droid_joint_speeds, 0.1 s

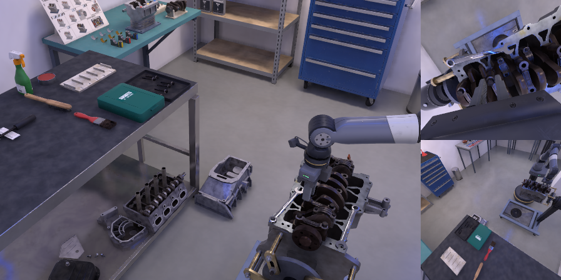R joints -18 52 48 0 80 -155, 627 184 1022, 0 0 -100, -13 -99 0, 22. Torso joints 530. Base. Camera 481 1103 1864, 37 -71 -60, -88 -47 2

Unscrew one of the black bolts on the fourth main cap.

[0.00, 0.02, -0.04, 0.00, 0.02, 2.04, 0.80, 0.000, 0.000, 0.000, 0.00]
